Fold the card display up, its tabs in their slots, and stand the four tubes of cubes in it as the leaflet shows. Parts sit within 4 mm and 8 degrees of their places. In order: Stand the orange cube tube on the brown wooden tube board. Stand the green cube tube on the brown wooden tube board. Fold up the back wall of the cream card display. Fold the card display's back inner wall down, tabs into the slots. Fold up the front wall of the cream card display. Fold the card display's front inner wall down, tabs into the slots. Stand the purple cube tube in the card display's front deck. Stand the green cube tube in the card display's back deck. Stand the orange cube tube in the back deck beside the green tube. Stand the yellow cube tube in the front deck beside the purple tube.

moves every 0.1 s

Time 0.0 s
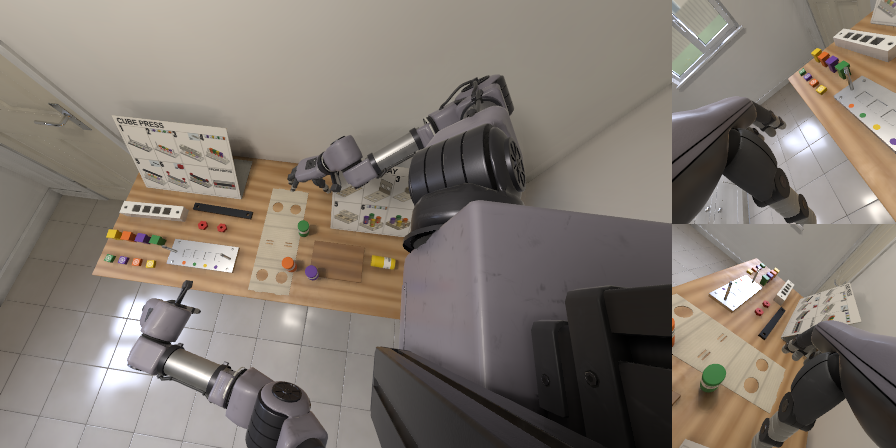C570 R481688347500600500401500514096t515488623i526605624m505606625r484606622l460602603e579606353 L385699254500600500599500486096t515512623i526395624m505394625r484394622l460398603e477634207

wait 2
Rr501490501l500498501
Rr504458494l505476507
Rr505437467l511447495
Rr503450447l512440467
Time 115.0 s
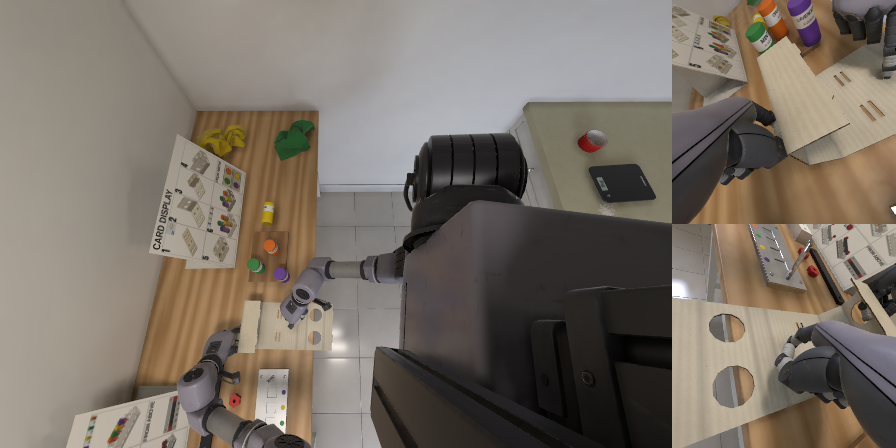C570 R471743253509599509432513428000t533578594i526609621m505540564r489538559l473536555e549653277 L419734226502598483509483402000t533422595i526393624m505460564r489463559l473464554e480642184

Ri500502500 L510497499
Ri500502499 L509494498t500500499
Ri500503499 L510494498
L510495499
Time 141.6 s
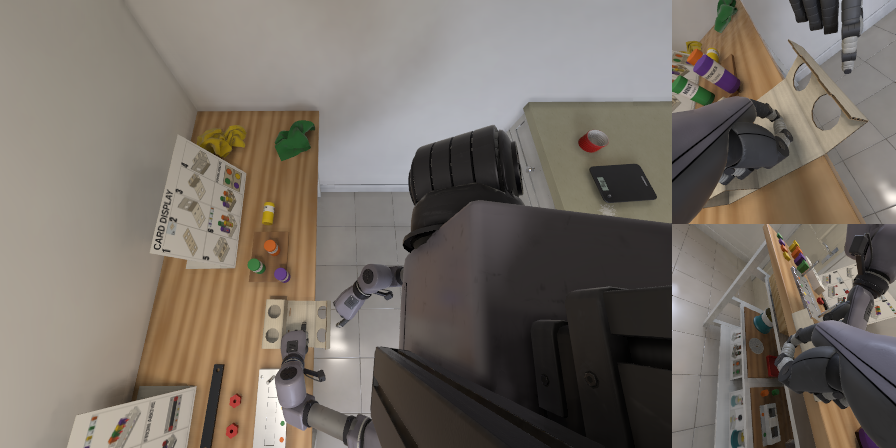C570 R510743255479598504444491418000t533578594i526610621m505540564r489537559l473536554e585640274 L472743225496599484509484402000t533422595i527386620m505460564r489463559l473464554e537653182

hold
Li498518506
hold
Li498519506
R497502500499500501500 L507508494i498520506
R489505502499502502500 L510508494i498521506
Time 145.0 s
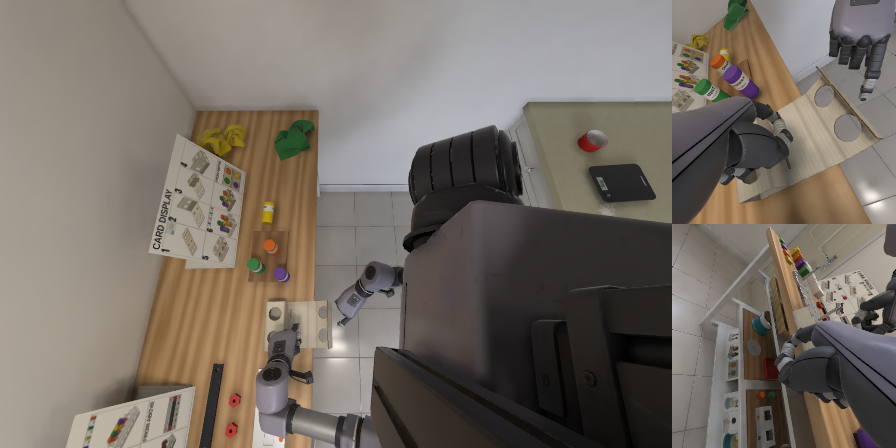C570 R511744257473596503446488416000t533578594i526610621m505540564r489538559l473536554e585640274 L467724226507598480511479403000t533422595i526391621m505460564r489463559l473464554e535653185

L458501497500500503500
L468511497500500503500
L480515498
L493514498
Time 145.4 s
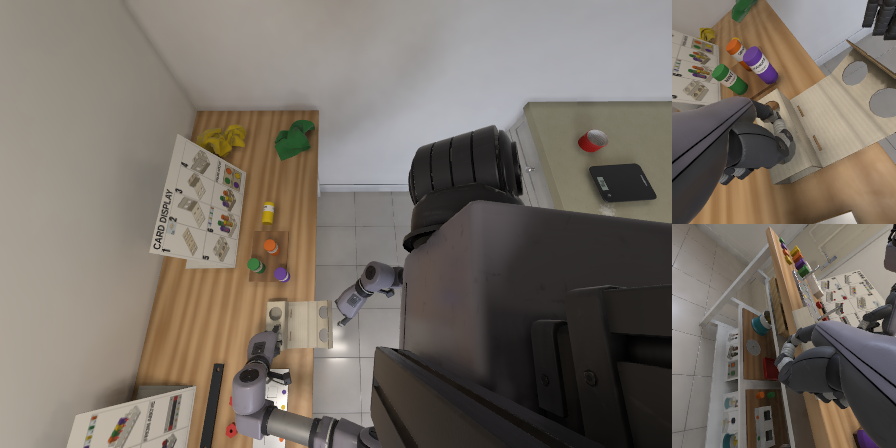C570 R510744257473596504446488416000t533578594i526610621m505540564r489538559l473536554e585640274 L453728225503598479512479403000t533422595i526390622m505460564r489463559l473464554e522654183

L499510498
L502511497
L504513497
L504513497
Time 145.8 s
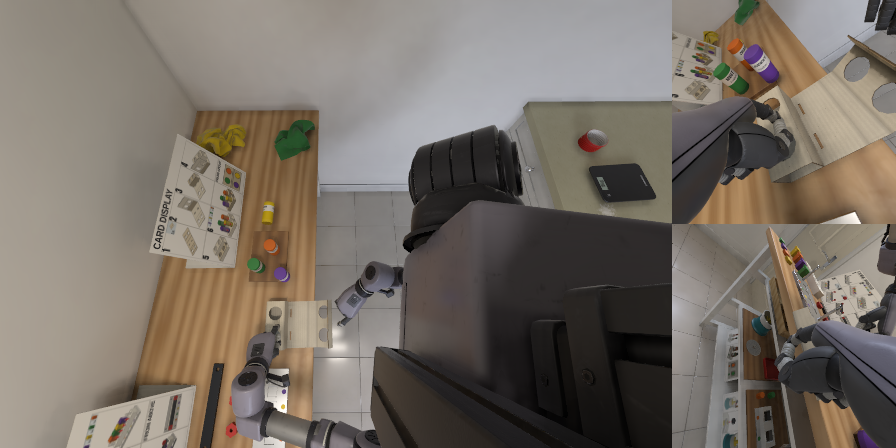C570 R510744256473596503446488416000t533578594i526610621m505540564r489538559l473536554e584640274 L452729224503599483512483402000t533422595i527389621m505460564r489463559l473464554e521654182

hold
hold
L504511499i500503501
hold
hold
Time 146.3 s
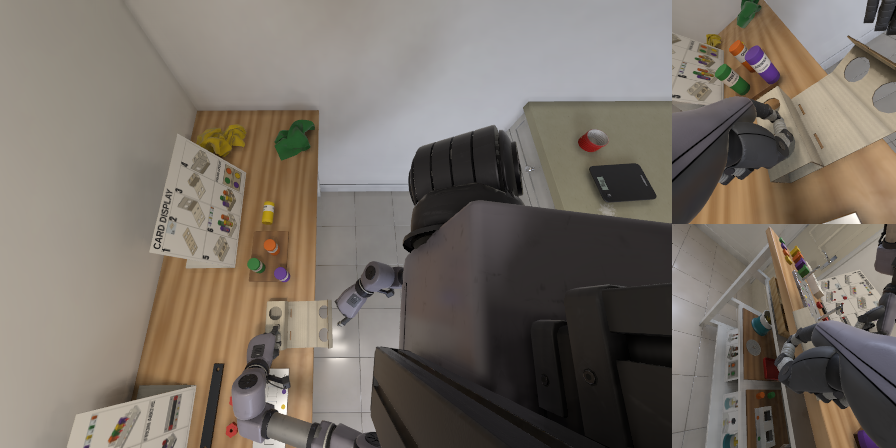C570 R510744256473596503446488416000t533578594i526610621m505540564r489538559l473536554e584640274 L452729224502599485512485402000t533422595i527388621m505460564r489463559l473464554e521654181

R501500502 Li500504501
R501500503
R501500503 Li500504502
hold
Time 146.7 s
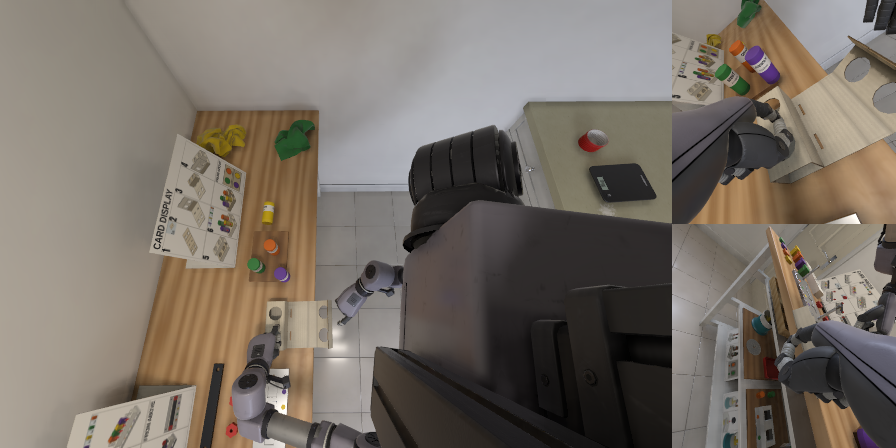C570 R510744257473596503446488416000t533578594i526610621m505540564r489538559l473536554e585640275 L452729224502599485512485402000t533422595i527389620m505460564r489463559l473464554e521654181

Li500504502
hold
R499499501499501500500 L505511499i499505502
R494496500498506501500
R491494499497510501500 L506510499
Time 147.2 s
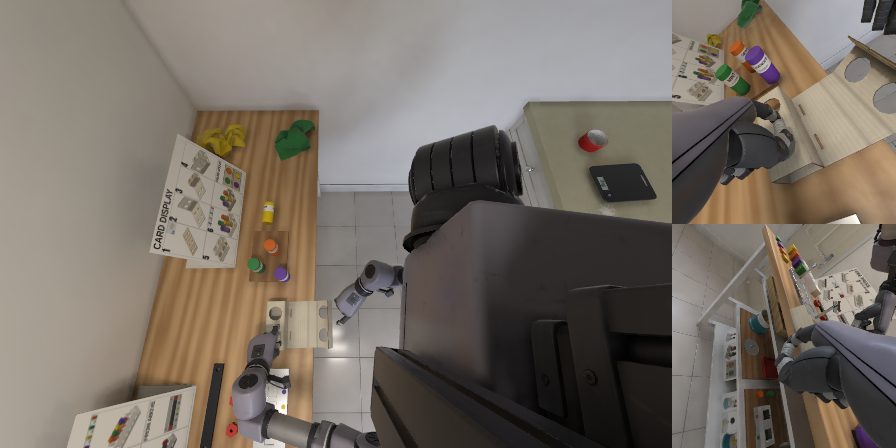C570 R509744257473596503443486419000t533578594i526610621m505540564r489538559l473536554e584640274 L452729224502599485512485402000t533422595i527389621m505460564r489463559l473464554e521654181

R493493497497510500500 L507511498
R495491498498508500500
R494489499 Li499505502
R492488501
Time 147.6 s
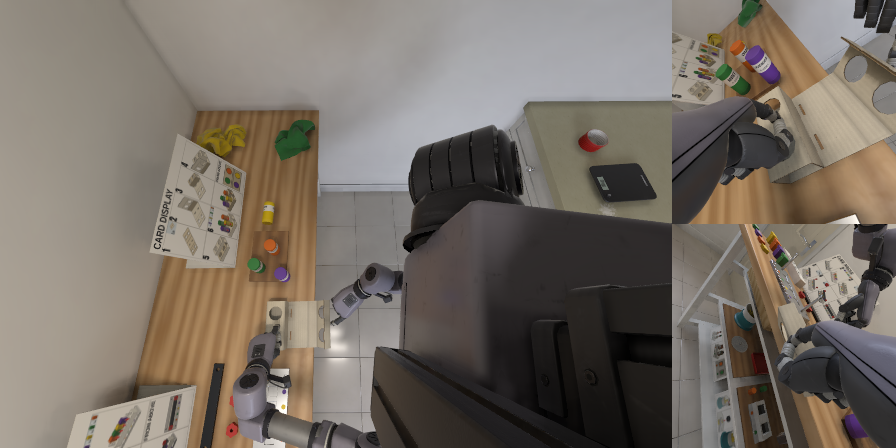C570 R506740256473596503435484426000t533578594i526610621m505540564r489538559l473536554e586639271 L452729224502599485513485402000t533422595i527389621m505460564r489463559l473464554e522654181

R490487502
R488488501i500500501
R486490500 Li499505503
R485492500i500501500
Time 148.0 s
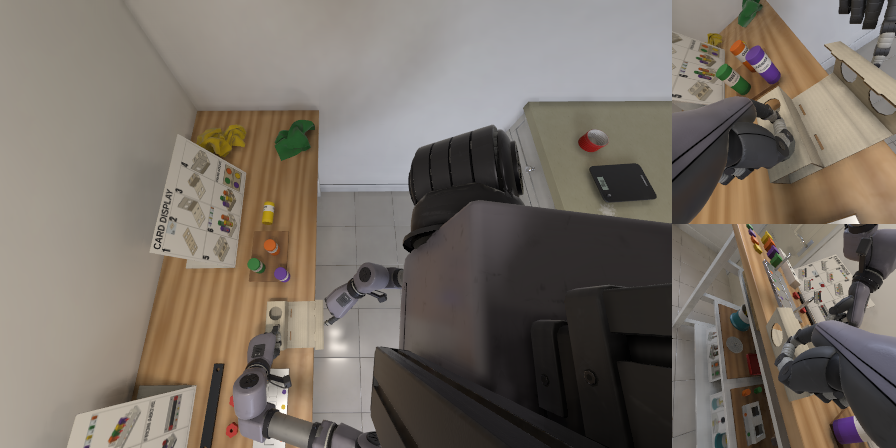C570 R500735256473596503435484426000t533578594i526609622m505540564r489538559l473536554e586639272 L452729224502599485513485402000t533422595i526390621m505460564r489463559l473464554e522654181

R485495500
R486500501 Li499508502
R492508501 Li499509502
R499516500i500502499 Li499507502
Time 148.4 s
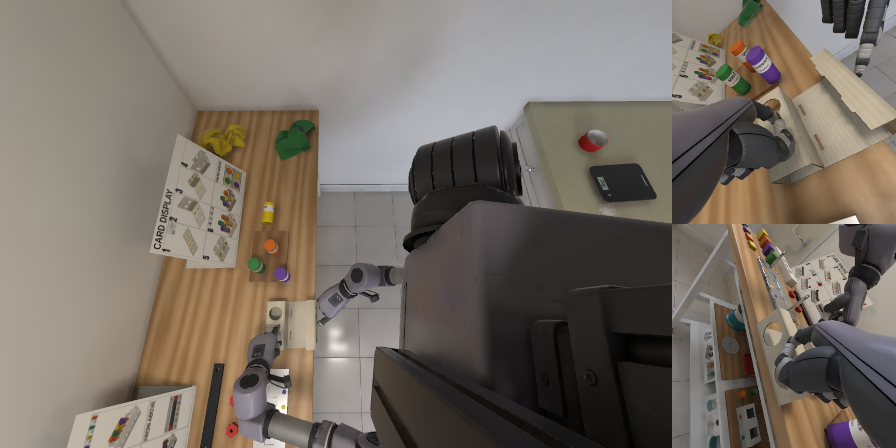C570 R495735256473596503435484426000t533578594i526609622m505540564r489538559l473536554e582642273 L452729225502599485513485402000t533422595i526390622m505460564r489463559l473464554e522654181

R501520499500501500500i500502499 L507512497i500504501
R501520500500501500500 L507512497
R500520501i500502499
R500519501
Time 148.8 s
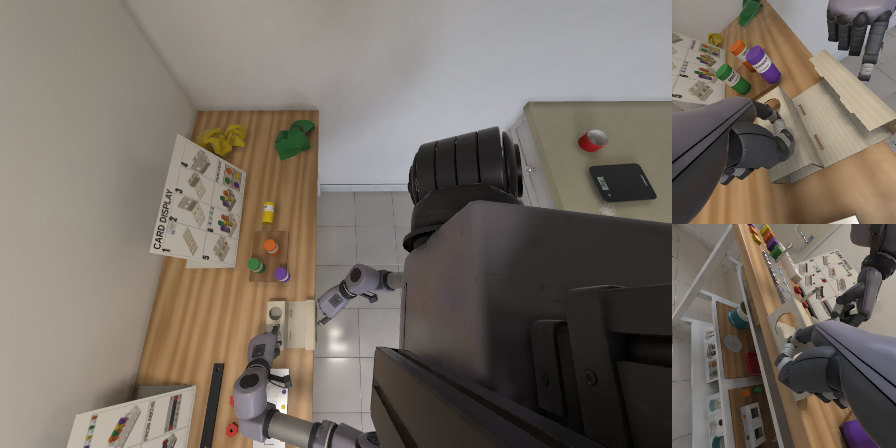C570 R495743256472596502435483426000t533578594i526610621m505540564r489538559l473536554e577644272 L452729224502599485513485402000t533422595i526390621m505460564r489463559l473464554e522654181

R499518500
R497515500i500503499
R497510500
hold
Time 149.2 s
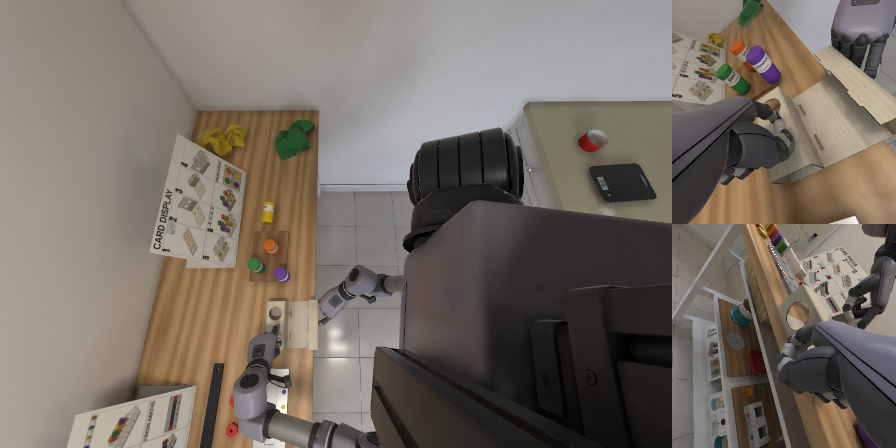C570 R494750256472596502435483426000t533578594i526610621m505540564r489538559l473536554e572647272 L452729224502599485513485402000t533422595i526390621m505460564r489463559l473464554e522654181

Ri500503499
R500501501
Rl500500501
hold
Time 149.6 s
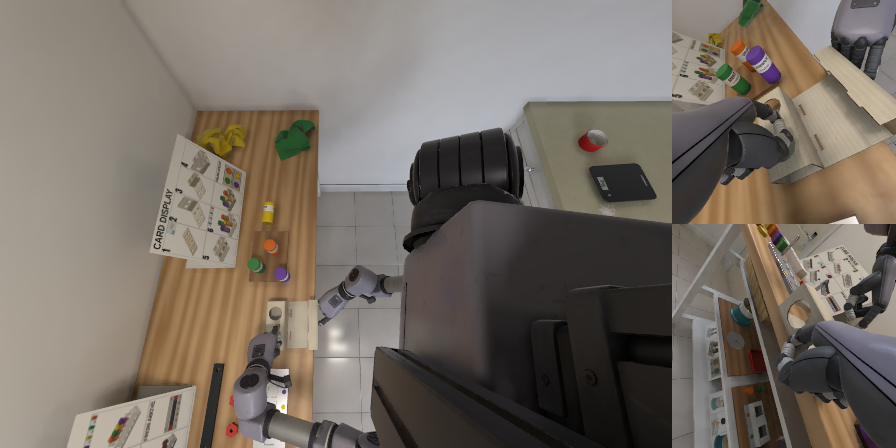C570 R494750256472596503435483426000t533578594i527611621m505540564r489538559l473536554e571647272 L452729224502599485513485402000t533422595i526390621m505460564r489463559l473464554e522654181

R499498500
R497494500500500498500
R496491500500500497500i500502499
R495491501500501497500
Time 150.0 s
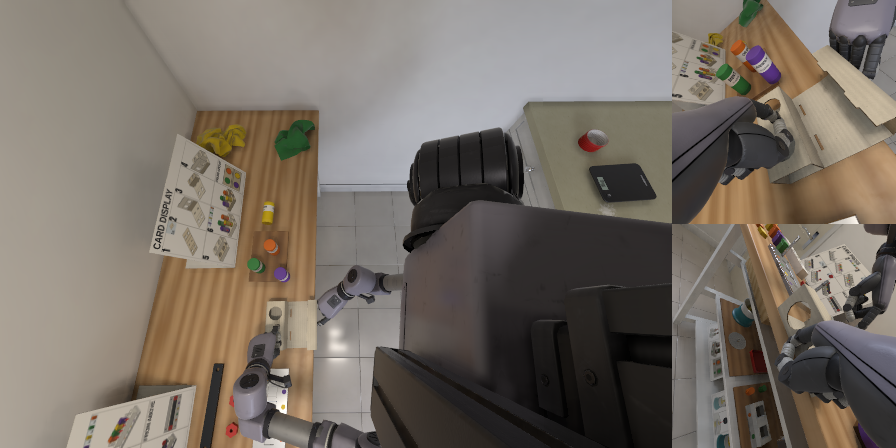C570 R494748255475597503435485425000t533578594i526609622m505540564r489538559l473536555e572646273 L452729224502599485513485402000t533422595i526390621m505460564r489463559l473464554e522654181

R495492501500501496500
R494492502500501496500i501505498
R493492502499502496500 Li499506502
R491492502499502496500i501507497l500500499
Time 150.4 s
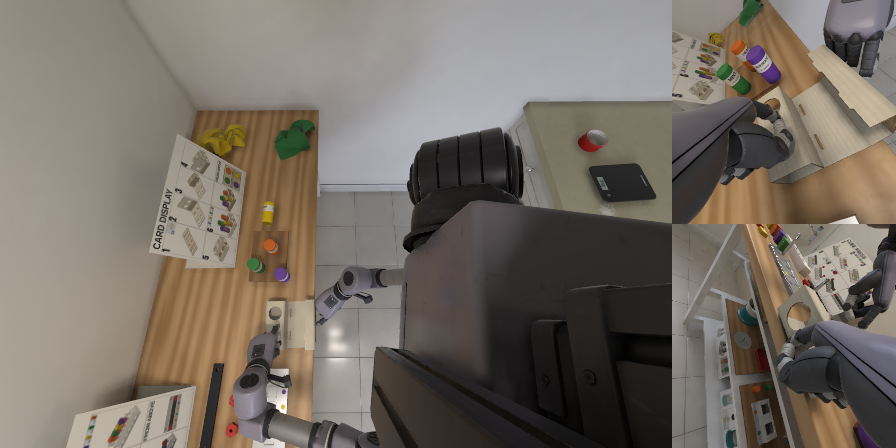C570 R493746255481598503434490425000t533578594i526607622m505540564r489538559l473536555e573646275 L452729224502599485513485402000t533422595i527389621m505460564r489463559l473464554e522654181

R490492502499501496500
R489491502500502495500i501508497 Li499506503
R488491502500503494500
R486491502500503494500i501509496
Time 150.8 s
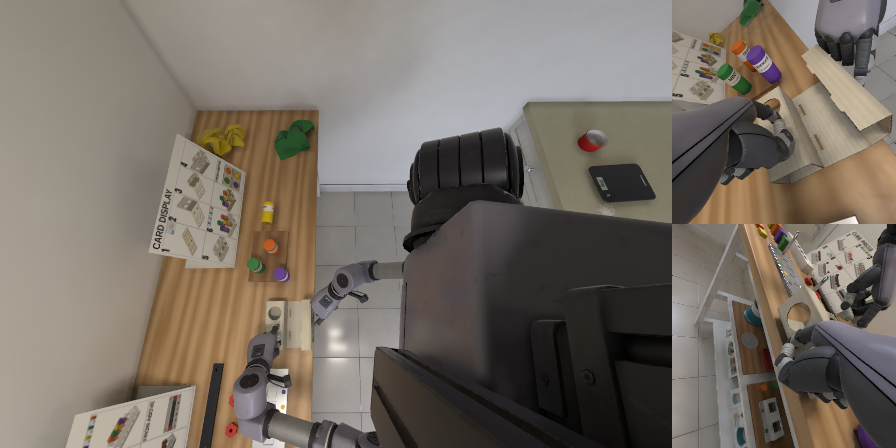C570 R492743255490599503435495424000t533578594i526606623m505540564r489538559l473536554e572647277 L452729224502599485514485402000t533422595i526389622m505460564r489463559l473464554e522654181

R485493503500503494500i501510496 Li499505502
Ri501511496 Li499506502
R493499502501503499500i501511496
hold
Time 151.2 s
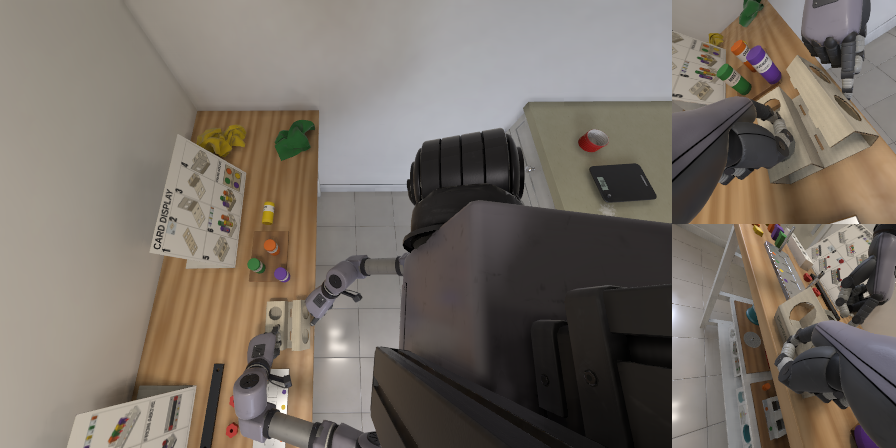C570 R489741256495600503434499425000t533578594i527611621m505540564r489538559l473536554e570648279 L452729225502599485513485402000t533422595i526390622m505460564r489463559l473464554e522654181

Li500504501
R498497500
R498488501500501498500
R497481501500501496500i501507497 Li499505502
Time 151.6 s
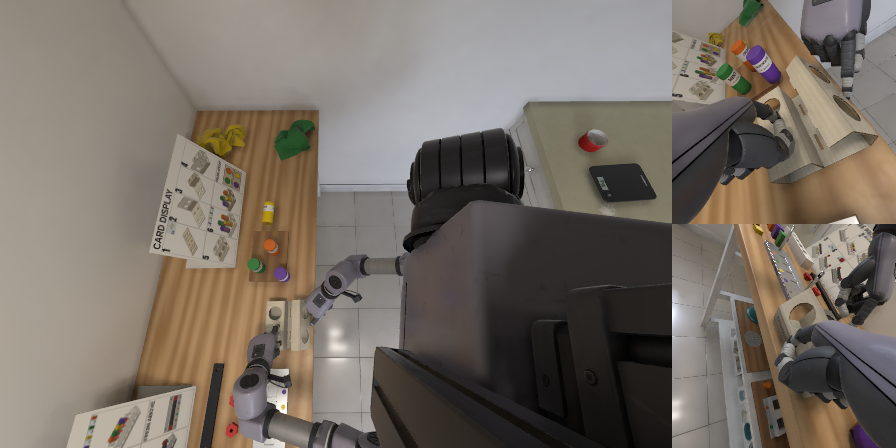C570 R489740256497600504434500425000t533578594i527611621m505540564r489538559l473536554e570648279 L452729224502599485513485402000t533422595i527389621m505460564r489463559l473464554e522654181

R495481501500501495500
R492486501500501494500i501505497
R490496502i500501499 Li499506502
R490503502
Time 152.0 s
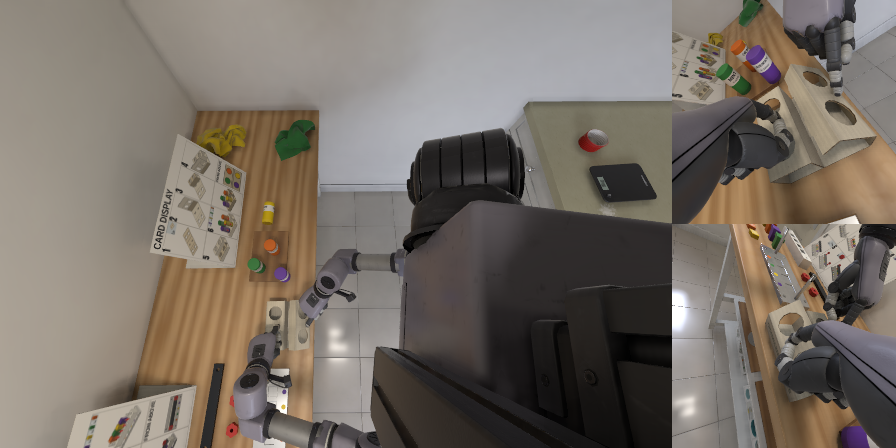C570 R486734256503600504434505425000t533578594i527615619m505540564r489538559l473536554e569649280 L452729224502599485513485402000t533422595i527389621m505460564r489463559l473464554e522654181

R493505502i500501499
R497505502
R499504501 Li499506502
R501504501
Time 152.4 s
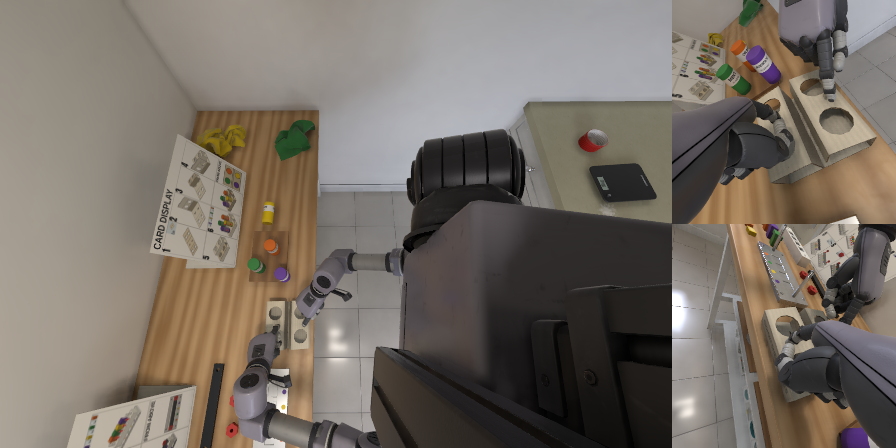C570 R483736256503600503434505425000t533578594i527616618m505540564r489538559l473536554e566650280 L452729224502599485513485402000t533422595i526390621m505460564r489463559l473464554e522654181

Ri500499501
Ri500498501
R502502500i500498502 Li499506502
R502502500501501499500i500497502 Li499507502
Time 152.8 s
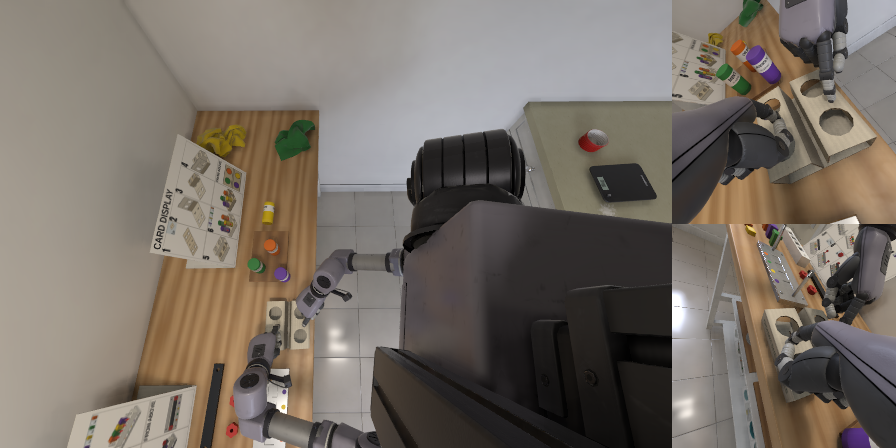C570 R483736256503600503434504425000t533578594i527615619m505540564r489538559l473536554e566650280 L452729224502599485513485402000t533422595i526390621m505460564r489463559l473464554e522654181

Ri500496502
Ri499494503
Ri499493503 Li499508503
R503504501
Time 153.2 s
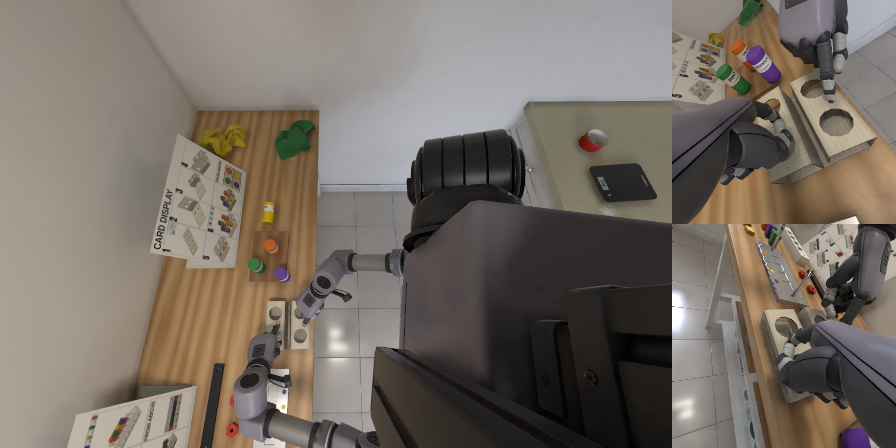C570 R483736256503600503433504426000t533578594i527613620m505540564r489538559l473536554e566650280 L452729225502599485513485402000t533422595i527390621m505460564r489463559l473464554e522654181

R503507502
R505510503
R506511504i499493503
R505510503
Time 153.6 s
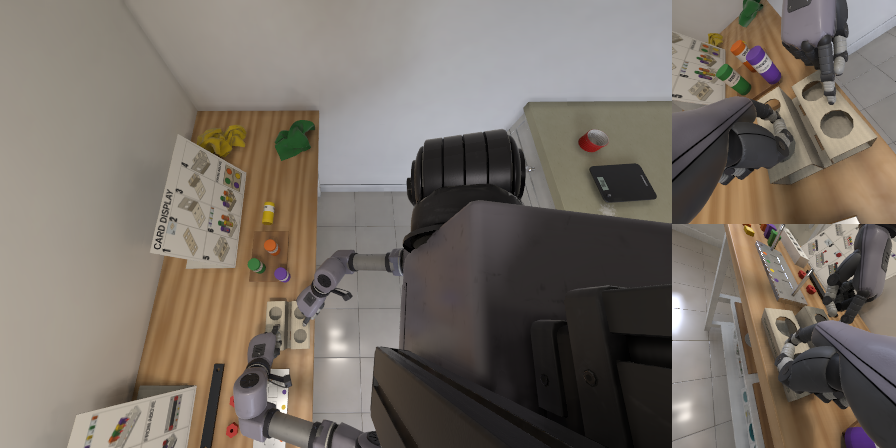C570 R483738256502600501433502426000t533578594i527616619m505540564r489538559l473536554e565650280 L452729225502599485513485402000t533422595i526390621m505460564r489463559l473464554e522654181

R503509502
Ri499490504 Li499507503
R502508502i499490504
R501507501i499489504
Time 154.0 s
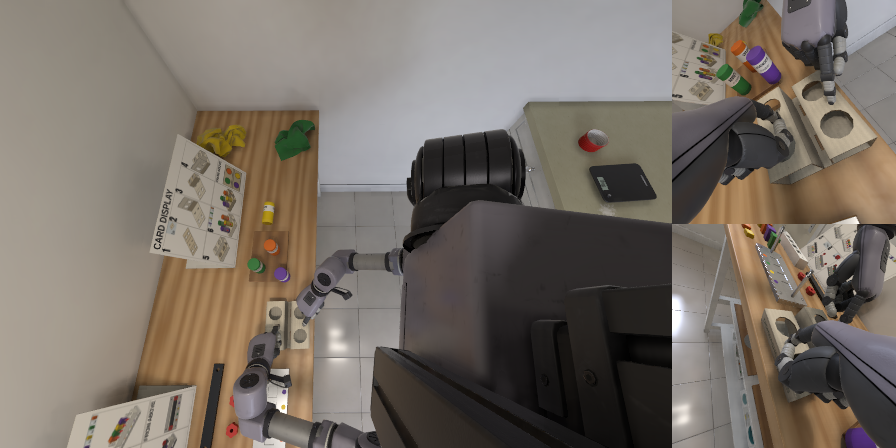C570 R483738256501600500434501425000t533578594i527615620m505540564r489538559l473536554e565650281 L452729225502599485513485402000t533422595i526390622m505460564r489463559l473464554e522654181

Ri499488504
hold
R502508502i499488504
Ri499487504
Ri499486504
Ri499485504 Li499507502
R502509503
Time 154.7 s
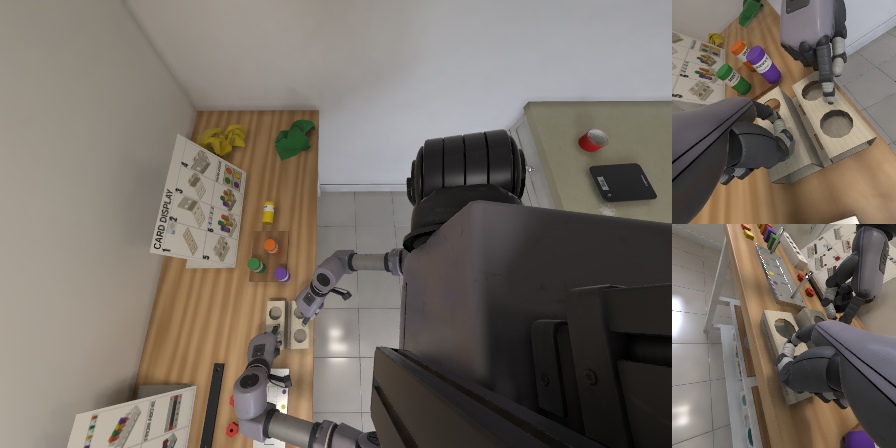C570 R482738256501600500434500425000t533578594i527612620m505540564r489538559l473536554e565650281 L452729224502599485513485402000t533422595i527389621m505460564r489463559l473464554e522654181

R501509504
R500509504i499485504
R500509504 Li499508503
hold
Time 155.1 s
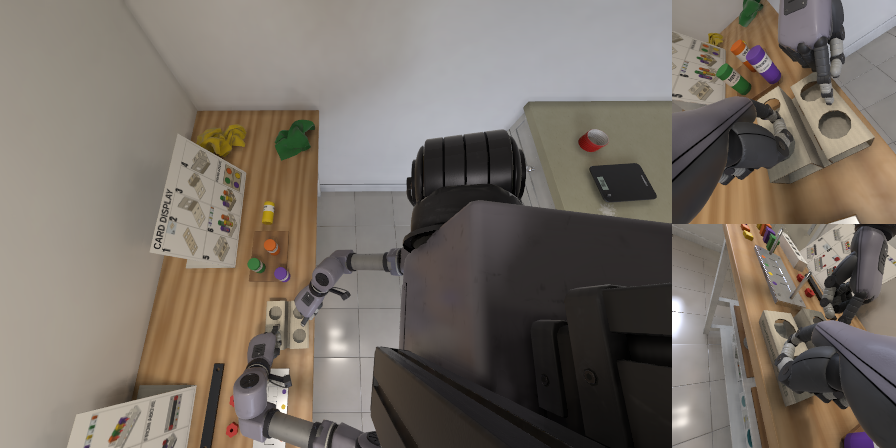C570 R482738256501600499434500425000t533578594i527611620m505540564r489538559l473536554e564651281 L452729224502599485513485402000t533422595i527389621m505460564r489463559l473464554e522654181

R502509504i498484504
Li499509503
Ri498484505
hold
hold
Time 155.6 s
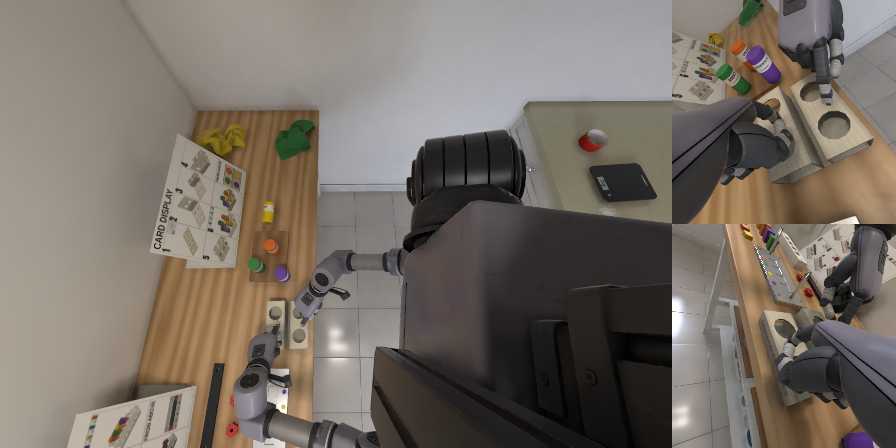C570 R481738256501600499434500425000t533578594i527611620m505540564r489538559l473536554e564651281 L452729225502599485513485402000t533422595i526389621m505460564r489463559l473464554e522654181

R502509504i498483505
hold
hold
Ri498482505 Li499509503
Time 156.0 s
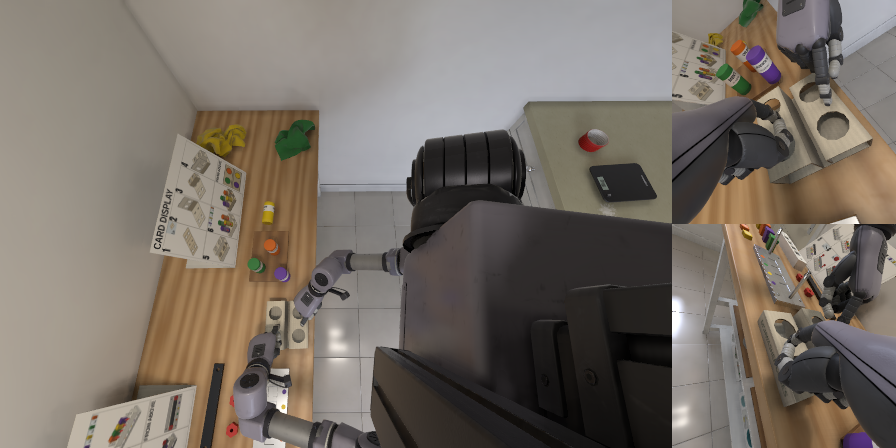C570 R481737256501600499434500425000t533578594i527612621m505540564r489538559l473536554e563651281 L452729225502599485513485402000t533422595i526389621m505460564r489463559l473464554e522654181

hold
Ri498482506
hold
Ri498481505
Ri498483505
R504509504 Li499510503
R504507504i498483505
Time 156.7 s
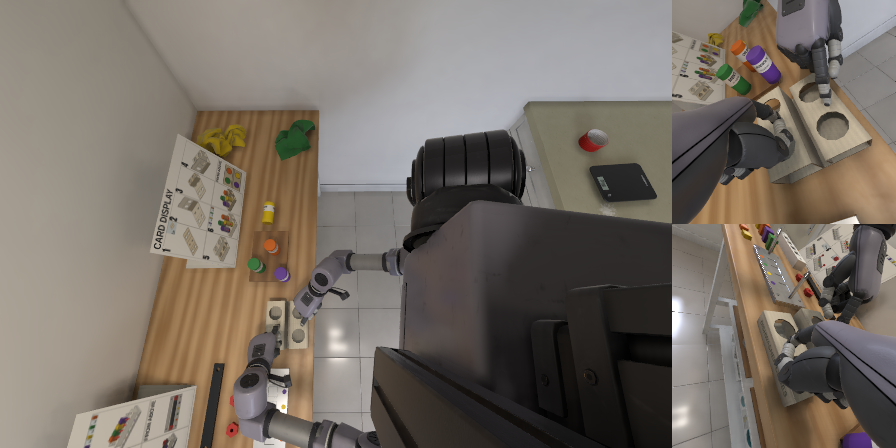C570 R481737256501600499434500425000t533578594i527611621m505540564r489538559l473536554e563651281 L452729225502599485513485402000t533422595i526390621m505460564r489463559l473464554e522654181

R504504502i498481505
R504502501
R504501500i498482504
R505502501i498484503
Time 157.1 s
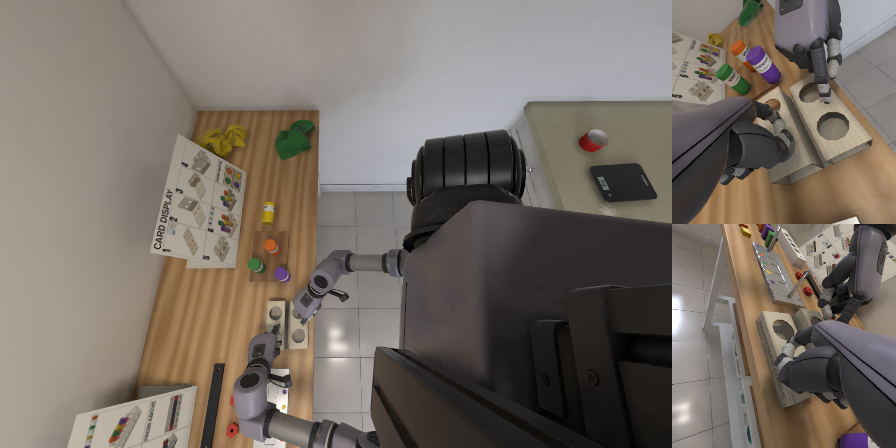C570 R481736255502600502433502425000t533578594i526604624m505540564r489538559l473536554e564650280 L452729225502599485513485402000t533422595i526390621m505460564r489463559l473464554e522654181

R506502501i499490502
Ri499493501
Ri500495500
Ri500497500
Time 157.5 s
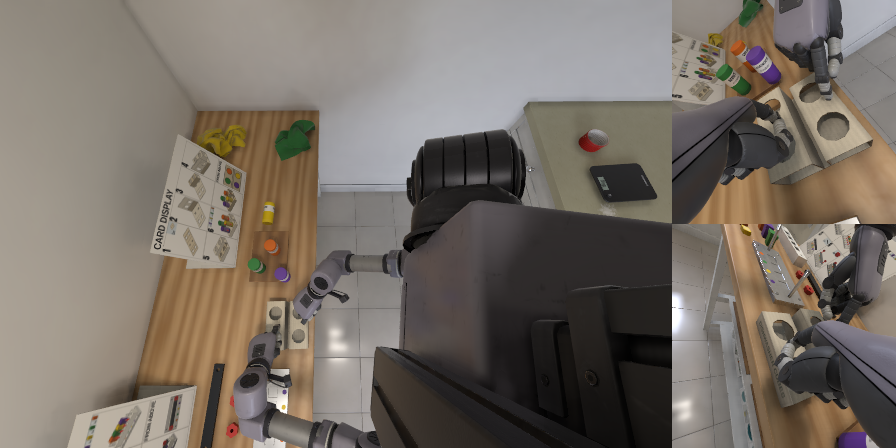C570 R481736255502600503433504426000t533578594i525600624m505540564r489538559l473536554e564650279 L452729225502599485513485402000t533422595i526390621m505460564r489463559l473464554e522654181

hold
Ri500495501
Ri500496501
Ri500497501 Li499509503
Ri500499501
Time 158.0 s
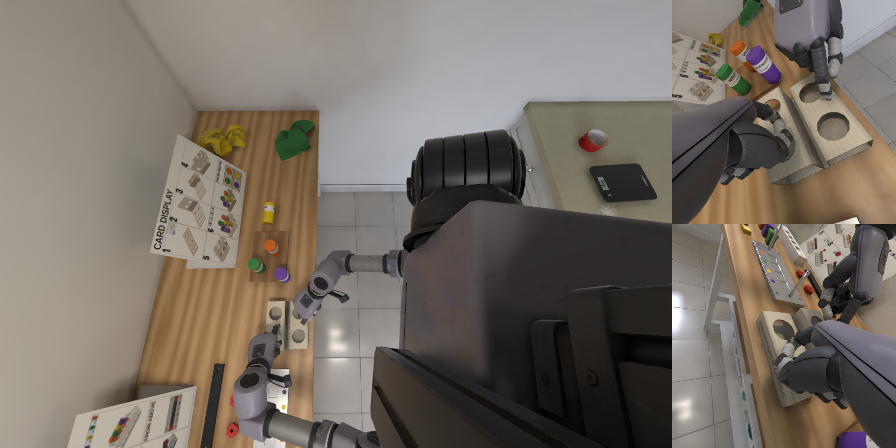C570 R481736255503600503433504426000t533578594i525600624m505540564r489538559l473536554e564650279 L452729225502599485513485402000t533422595i526390621m505460564r489463559l473464554e522654181

Ri500502500
R505507502i501504499 Li499508503
R506511503i501506498
R506511502i501507498
